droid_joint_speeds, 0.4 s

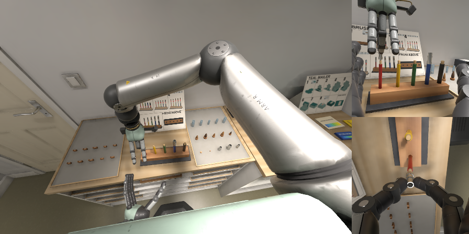R joints 106 -9 -109 88 -69 16 8, 445 121 176, 0 0 -100, -100 0 0, 6, tips 0 -13 145, 23 94 136, 0 11 147, -23 94 136. L joints -62 -8 2 119 -40 44 67, 268 95 164, 90 -32 31, -33 -94 0, 126, tips 0 76 145, 23 -74 147, 0 -74 147, -23 -74 147. Torso joints 835. Base. Head -8 48. Camera 130 -10 700, 66 -9 -74, -14 -99 0

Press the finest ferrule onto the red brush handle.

[-0.02, 0.00, -0.02, 0.00, 0.01, -0.02, 0.00, 1.00, 0.000, 0.000, 0.000, 0.000, 0.000, 0.000, 0.000, 0.000, 0.000, 0.000, 0.000, 0.000, 0.00, 0.00, 0.00, 0.00, 0.00, 0.00, 0.00, 0.00, 0.000, 0.000, 0.000, 0.000, 0.000, 0.000, 0.000, 0.000, 0.000, 0.000, 0.000, 0.000, 0.000, 0.000, 0.000, 0.000, 0.00, 0.00]
